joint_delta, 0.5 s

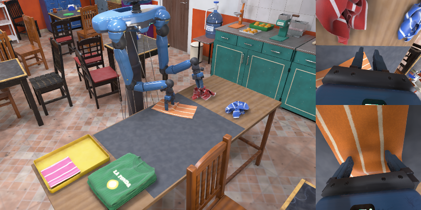R joints -45 3 96 0 -99 28, 343 49 814, 0 0 -100, -29 96 0, 94. L joints 19 -4 126 7 -100 -107, 447 316 948, 38 0 -93, 93 0 38, 30. Torso joints 721. Base. Camera 1606 -1106 1981, -64 52 -56, 65 76 -3

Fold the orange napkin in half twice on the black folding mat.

R458532456499507672501 L501501499500500500500 B500500500
